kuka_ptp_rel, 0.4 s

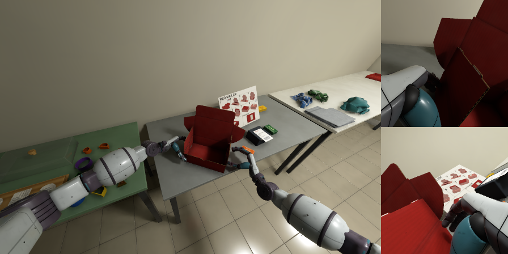R joints 16 54 -39 99 76 25 41, 633 -266 845, 55 80 -23, 83 -50 25, 73, tips 15 6 152, 30 98 155, 6 100 155. L joints 50 41 -59 93 76 -25 39, 685 22 837, -13 -79 -60, -99 13 4, 119, tips 21 22 147, 29 -140 148, 6 -139 150. Torso joints 533. Base. Head 0 42. Camera 157 0 1516, 74 0 -67, 0 -100 0

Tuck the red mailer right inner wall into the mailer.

R: PTP_REL {A1 -0.08, A2 0.28, A3 -0.11, A4 -0.05, A5 -0.31, A6 0.25, A7 0.52}
R: GRIP(40.6)
R: SET_thumb({thumb_x 1.3, thumb_y 17.7, thumb_z -1.8})
R: SET_index({index_x 0.1, index_y -15.5, index_z -2.1})
R: SET_middle({middle_x 0.0, middle_y -8.3, middle_z -1.6})
L: PTP_REL {A1 0.04, A2 0.02, A3 -0.07, A4 0.01, A5 -0.01, A6 0.04, A7 0.04}
L: SET_index({index_x 0.8, index_y 0.9, index_z -0.6})
